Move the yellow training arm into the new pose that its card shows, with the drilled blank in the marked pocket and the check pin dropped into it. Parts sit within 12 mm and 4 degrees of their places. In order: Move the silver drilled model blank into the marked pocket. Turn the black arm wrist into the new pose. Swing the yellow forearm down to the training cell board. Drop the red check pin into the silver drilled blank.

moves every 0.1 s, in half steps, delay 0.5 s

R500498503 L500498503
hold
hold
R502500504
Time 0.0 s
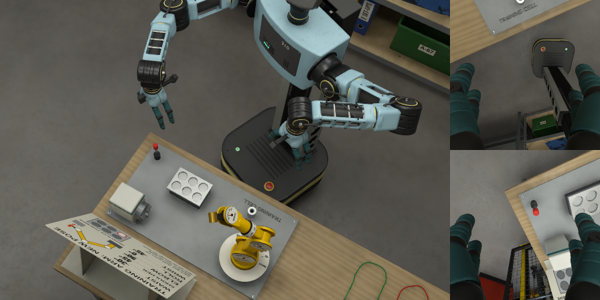C563 R458924499500600500560500420112t519434631i519566631m481566631r481434631e473891572 L564906456500600500439500580112t519566631i519434631m481434631r481566631e639863463

L502500504
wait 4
Rt500501500i500499500m500499500r500501500
R501502508499496502500t500512500i500488500m500488500r500512500
R501508514495494503500e488502524
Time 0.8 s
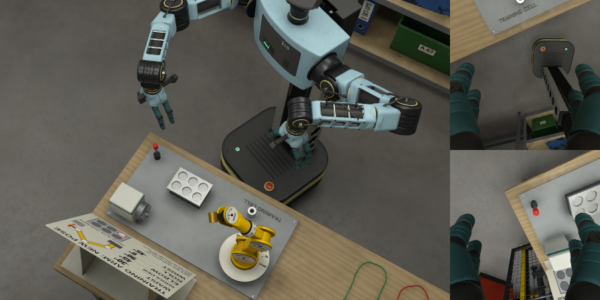C563 R458925499500600500560500420112t519434631i519566631m481566631r481434631e473891572 L564906456500600501439500580112t519566631i519434631m481434631r481566631e640863463

R502516525493488505500t500511500i500489500m500489500r500511500e480502546
R503522534489486507500t500511499i500490499m500490499r500510499
R505526538489482507500t500511500i500489500m500489500r500511500
R505526538489482507500t500511500i500489500m500489500r500511500
R506526536489480507500t500512500i500489500m500489500r500511500
R506526536489482507500t500512500i500489500m500489500r500511500
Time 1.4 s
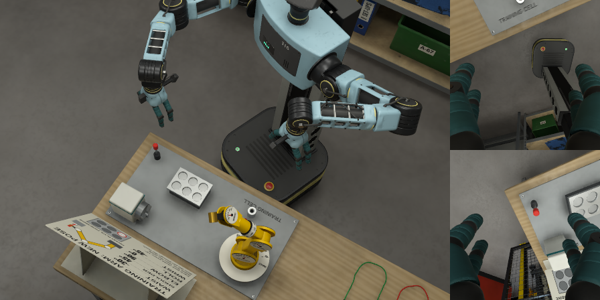C563 R458926500498600498563500422092t519446631i519555632m481555632r481445632e471892575 L564906456500600501439499580112t519566631i519434631m481434631r481566631e640863463

R506526536489482507500t500511500i500489500m500489500r500511500
R506526536489482507500t500505500i500489500m500489500r500511500
R506526536489480507500t500504500i500495500m500495500r500505500
R506528536489480507500t500501500i500499500m500499500r500501500
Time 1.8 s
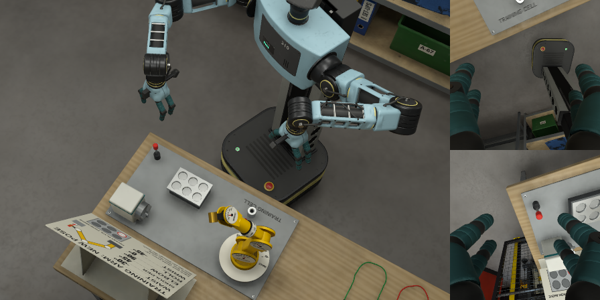C563 R458930506494599491571498429067t519460631i519543631m481543631r481457631e467894585 L564906456500600501439499580112t519566631i519434631m481434631r481566631e640863462

R505528538489480507500t500507498i500492498m500492498r500508498
R505528538489482507500t500501500i500499500m500499500r500501500
R505526538489482507500t500505499i500492498m500492498r500508498
R506526536488482508500t500498500i500501500m500501500r500499500e504524561
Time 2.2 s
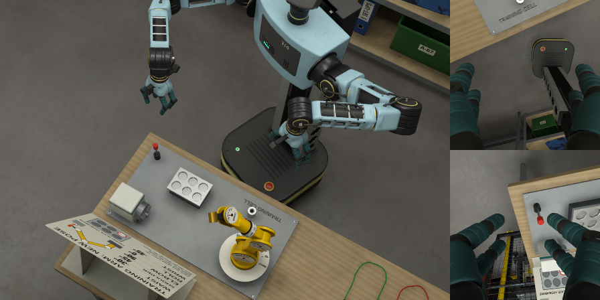C563 R459934511492598485577497436047t519469631i519532632m481532632r481468632e465897593 L564906456500600501439499580112t519566631i519434631m481434631r481566631e640863462

R504528535488480508500t500498500e506524558
R506528536489480507500i500503501m500503501r500497501
R504528535491480508500
R506528536491482508500
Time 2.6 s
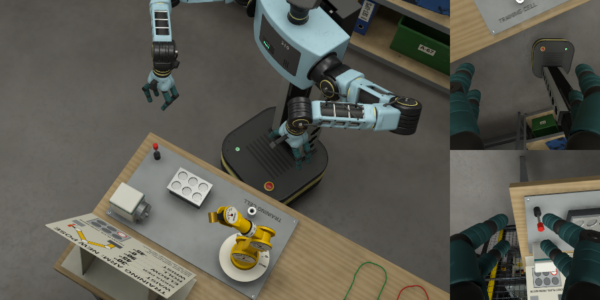C563 R460939516490597477584496446039t519473631i519528631m481528631r481472631e464901603 L564906456500600501439499580112t519566631i519434631m481434631r481566631e639863462

R506528536488482508500
R504526535489482507500
R505524531490484505500
R503518524493488505500
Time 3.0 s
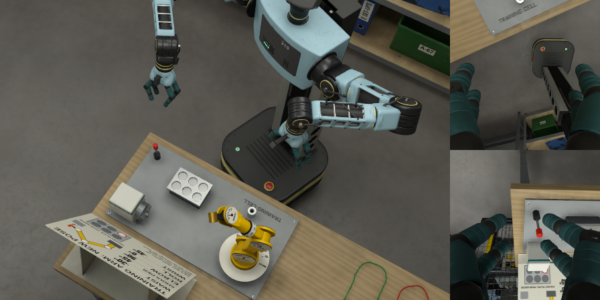C563 R460944523488594469590497457041t519471631i519529631m481529631r481471631e465905616 L564906456500600501439500580112t519566631i519434631m481434631r481566631e639863463

R503512515
R504504508499496502500
hold
hold
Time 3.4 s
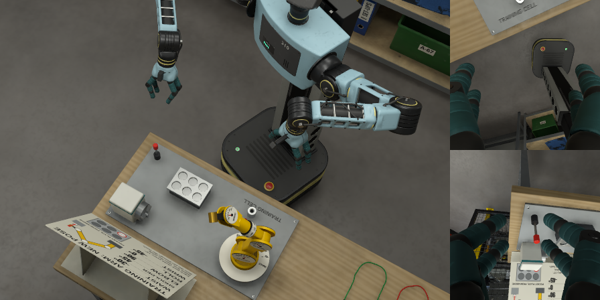C563 R461949528487591462594499467042t519471631i519529631m481529631r481471631e468906626 L564906456500600501439500580112t519566631i519434631m481434631r481566631e639863463

hold
hold
hold
R500498503
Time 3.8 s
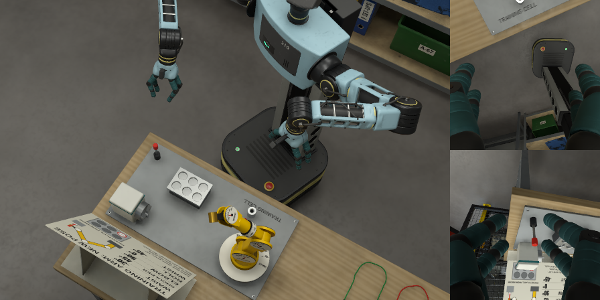C563 R461950530488591460595500470042t519471631i519529631m481529631r481471631e469906628 L564906456500600501439500580112t519566631i519434631m481434631r481566631e639863463

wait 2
L503498500
L505502488500498503500
L510508469502498507500
L515520445502496513500e523550485
L519536425505498515500e528574479
L520558412509500518500e523598473
L510582411510506516500e507616464
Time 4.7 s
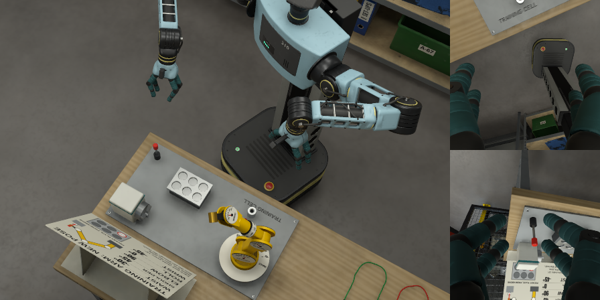C563 R461950530488591460595500470042t519471631i519529631m481529631r481471631e469906629 L564906456500600501439499579112t519566631i519434631m481434631r481566631e640863462

L490606418508514512500e487624457
L465622436505526507500e462630455
R500500503 L438630458502536501500e431630449
L416624478495544496500e408606451
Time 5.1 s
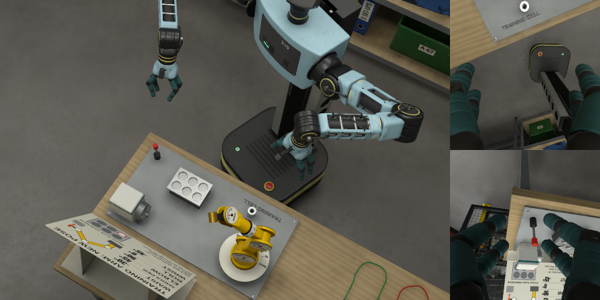C563 R461950530488591460595500470042t519471631i519529631m481529631r481471631e469906629 L566911445491600504438491578112t519566631i519434631m481434631r481566631e644875459

L400610497489550491500e393580456
L399588508482552487500e389554464
L407566513479550488500e397536473
L425544515478542489500e416518481
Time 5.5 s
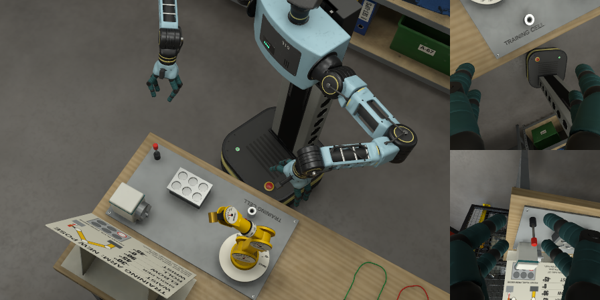C563 R461950530487591460595500470042t519471631i519529631m481529631r481471631e469906629 L563930433486598511449483584112t519566631i519434631m481434631r481566631e639896452

L446526512481532492500e437508488
L469514508e461502493
hold
hold
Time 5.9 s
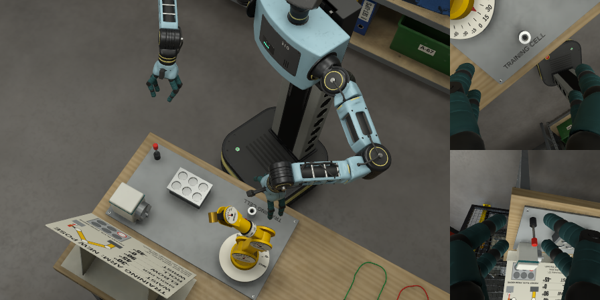C563 R461950530487591460595500470042t519471631i519529631m481529631r481471631e469906629 L548945432494599509470489595112t519566631i519434631m481434631r481566631e626906446

hold
hold
hold
hold
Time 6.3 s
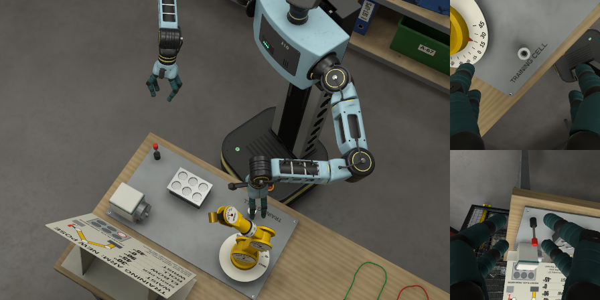C563 R461950530488591460595500470042t519471631i519529631m481529631r481471631e469906629 L539950433500600500487500599112t519566631i519434631m481434631r481566631e614908444

hold
L503496503
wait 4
L500504503t500488500i500512500m500512500r500488500
L500510503
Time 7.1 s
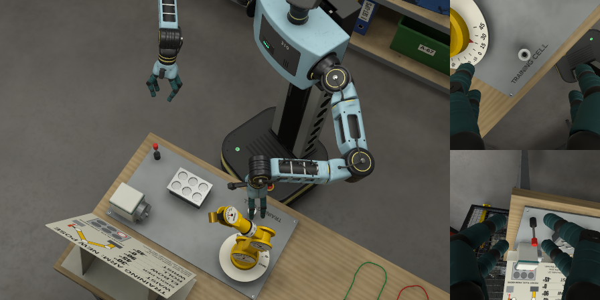C563 R461950530488591460595500470042t519471631i519529631m481529631r481471631e469906629 L539950433500600500487500599112t519566631i519434631m481434631r481566631e614908444

L500518503t500489500i500511500m500511500r500489500
L503524503t500489499i500510499m500510499r500490499
L503528503t500489500i500511500m500511500r500489500
L503528503t500489500i500511500m500511500r500489500
L502528501t500488500i500512500m500512500r500488500
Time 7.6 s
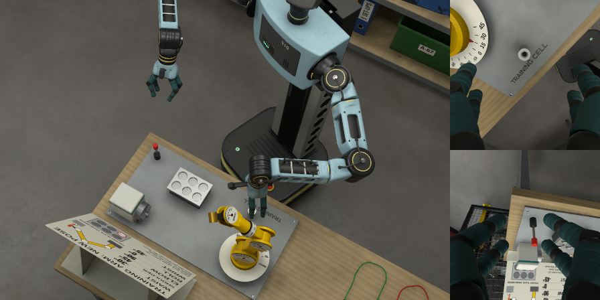C563 R461950530488591460595500470042t519471631i519529631m481529631r481471631e469906629 L539950433500600500487500599099t519557632i519442632m481442632r481558632e615908444

L502528501t500488500i500511500m500511500r500489500
L502530501t500488500i500511500m500511500r500489500
L502528501t500495500i500511500m500511500r500489500
L503528503t500496500i500505500m500505500r500495500
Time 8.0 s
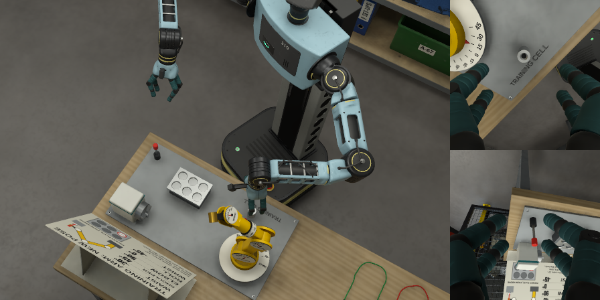C563 R461950530488591460595500470042t519471631i519529631m481529631r481471631e469906629 L539955433500600500487500599074t519544631i519454631m481454631r481546631e615909444

L503528503i500505500m500505500r500495500
L502528501t500494499i500507499m500507499r500493499
L502528501t500499500i500501500m500501500r500499500
L502528501i500501500m500501500r500499500
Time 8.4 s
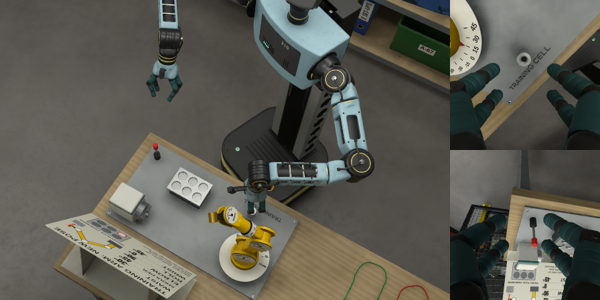C563 R461950530488591460595500470042t519471631i519529631m481529631r481471631e469906629 L539960433500600500487500599049t519531631i519466631m481466631r481534631e615911444

L502528501i500499500m500499500r500501500
L502528501
L502528501
L502530501
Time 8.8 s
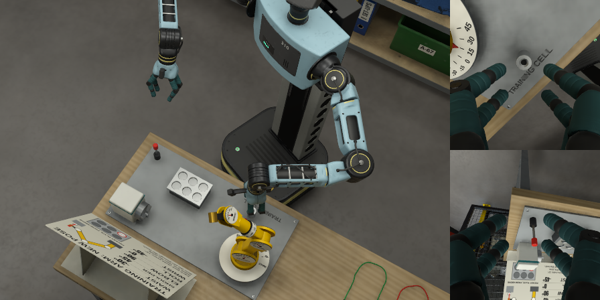C563 R461950530488591460595500470042t519471631i519529631m481529631r481471631e469906629 L540965433500600500487500599039t519527631i519472631m481472631r481528631e616912445

L502528501
L502524501
L502518501
hold
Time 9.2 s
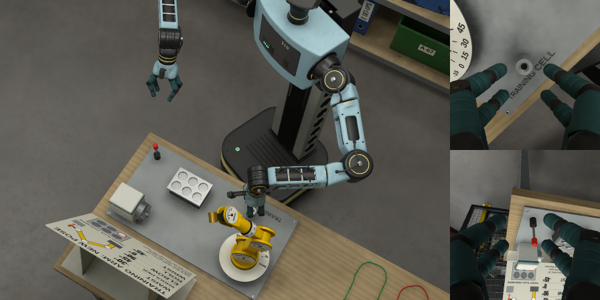C563 R461950530488591460595500470042t519471631i519529631m481529631r481471631e469906629 L540970433500600500487500599041t519529631i519471631m481472631r481528631e616914445

hold
hold
hold
L502504501t500497499i500504499m500504499r500496499
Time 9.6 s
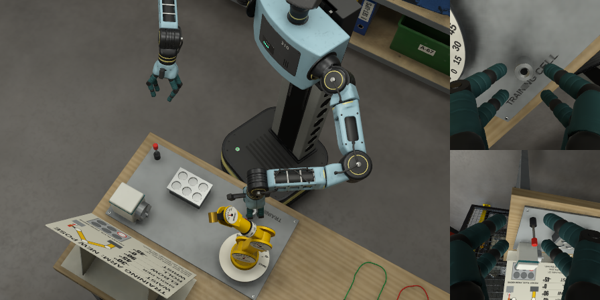C563 R461950530488591460595500470042t519471631i519529631m481529631r481471631e469906629 L540974433500600500487500599041t519529631i519471631m481471631r481529631e615915445

L502508501t500490497i500515496m500515496r500485496
L502516501t500496499i500506499m500506499r500494499
L503522503t500489497i500517495m500517495r500483495
L503526503t500503502i500494502m500494502r500506502
L503528500
L503528500i500490503
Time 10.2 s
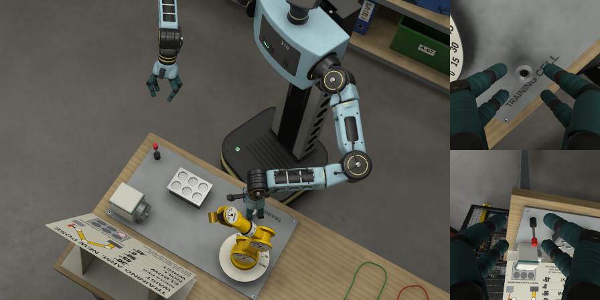C563 R461950530488591460595500470042t519471631i519529631m481529631r481471631e469906629 L539975433500600500487500599038t519527631i519473631m481473631r481527631e615915445

L503526500
L502522501
L500516503
L503510503
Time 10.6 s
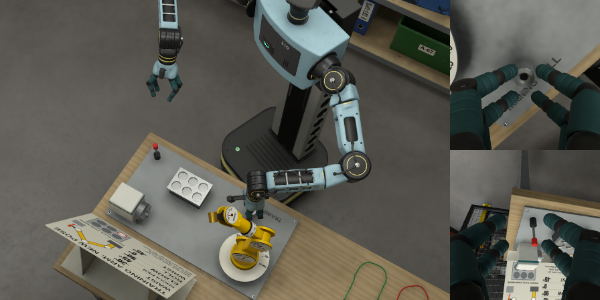C563 R461950530488591460595500470042t519471631i519529631m481529631r481471631e469906629 L540978433500600500487500599018t519519629i519485628m481485628r481515628e615916446

hold
hold
hold
hold
